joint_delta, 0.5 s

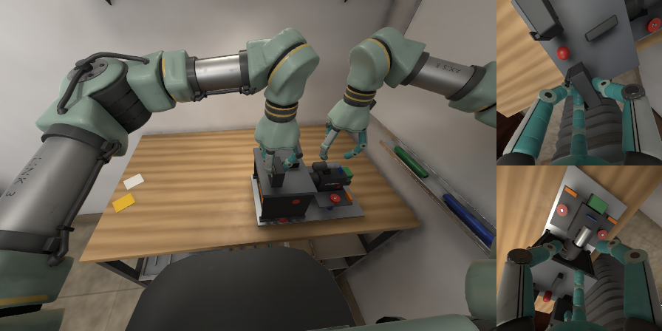R joints 106 53 -93 105 -119 120 11, 471 -293 996, 0 0 -100, -100 0 0, 59, tips 0 -38 147, 32 19 146, -33 19 146. L joints 103 -1 -83 91 -117 118 -35, 410 -102 1008, 0 0 -100, 1 -100 0, 12, tips 0 30 146, 6 -3 146, -4 -3 147. Torso joints 304. Base. Head -6 46. Camera 107 -11 1340, 69 -7 -72, -10 -100 0

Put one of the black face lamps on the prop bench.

R500500500500500500500501t500500500i500500500m500500500 L491501496505496493506504t500484494i481510486m520512484 B500500500
